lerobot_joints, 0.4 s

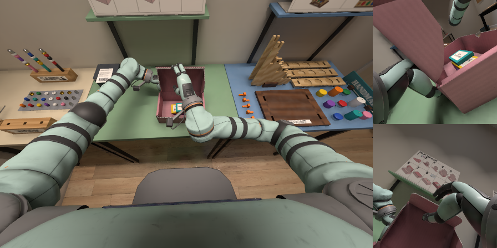R joints 48 29 -64 128 -15 -91 114, 466 21 227, 80 37 -48, 53 -4 85, 48, tips 12 10 105, 18 73 104, 4 69 105. L joints 62 23 -35 40 139 -94 -50, 560 54 47, -21 -42 -88, -5 91 -42, 33, tips 13 -16 105, 17 -63 105, 3 -62 105. Torso joints 240. Base. Camera 129 -3 544, 45 -2 -89, -4 -100 1
{"right_j1.pos": 47.9, "right_j2.pos": 29.2, "right_j3.pos": -63.8, "right_j4.pos": 127.6, "right_j5.pos": -15.3, "right_j6.pos": -90.6, "right_j7.pos": 113.7, "right_grip.pos": 60, "right_thumb_x.pos": 12.3, "right_thumb_y.pos": 10.4, "right_thumb_z.pos": 104.5, "right_index_x.pos": 18.0, "right_index_y.pos": 73.1, "right_index_z.pos": 103.6, "right_middle_x.pos": 4.1, "right_middle_y.pos": 69.4, "right_middle_z.pos": 105.4, "left_j1.pos": 62.0, "left_j2.pos": 22.5, "left_j3.pos": -35.0, "left_j4.pos": 40.3, "left_j5.pos": 138.9, "left_j6.pos": -93.8, "left_j7.pos": -50.2, "left_grip.pos": 41, "left_thumb_x.pos": 13.1, "left_thumb_y.pos": -16.3, "left_thumb_z.pos": 104.5, "left_index_x.pos": 17.4, "left_index_y.pos": -62.6, "left_index_z.pos": 105.1, "left_middle_x.pos": 3.3, "left_middle_y.pos": -62.0, "left_middle_z.pos": 105.1, "t1.pos": 239.9, "forward.pos": 0.0, "left.pos": 0.0, "turn_left.pos": 0.0}

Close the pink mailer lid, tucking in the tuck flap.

{"right_j1.pos": 49.3, "right_j2.pos": 28.3, "right_j3.pos": -48.3, "right_j4.pos": 131.4, "right_j5.pos": 18.2, "right_j6.pos": -92.6, "right_j7.pos": 109.4, "right_grip.pos": 60, "right_thumb_x.pos": 12.4, "right_thumb_y.pos": 8.6, "right_thumb_z.pos": 104.5, "right_index_x.pos": 17.9, "right_index_y.pos": 70.2, "right_index_z.pos": 104.9, "right_middle_x.pos": 3.1, "right_middle_y.pos": 69.8, "right_middle_z.pos": 105.1, "left_j1.pos": 62.0, "left_j2.pos": 22.4, "left_j3.pos": -35.0, "left_j4.pos": 39.9, "left_j5.pos": 139.0, "left_j6.pos": -93.9, "left_j7.pos": -50.5, "left_grip.pos": 42, "left_thumb_x.pos": 13.3, "left_thumb_y.pos": -16.3, "left_thumb_z.pos": 104.5, "left_index_x.pos": 18.2, "left_index_y.pos": -62.4, "left_index_z.pos": 105.1, "left_middle_x.pos": 3.3, "left_middle_y.pos": -61.8, "left_middle_z.pos": 105.1, "t1.pos": 240.6, "forward.pos": 0.0, "left.pos": 0.0, "turn_left.pos": 0.0}
